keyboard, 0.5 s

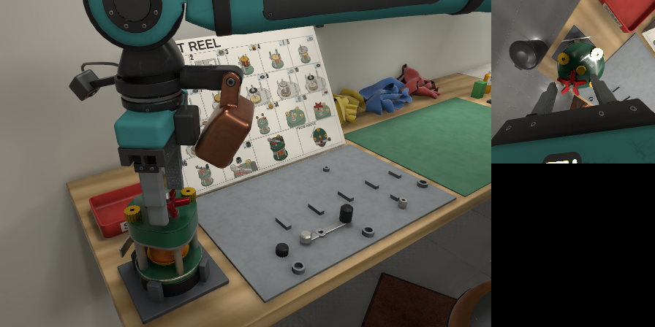R -100 258 379, 0 100 0, 9 0 100, 64. Camera 409, -1 49 87, 100 2 0

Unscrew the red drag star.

> a2 s3 e44
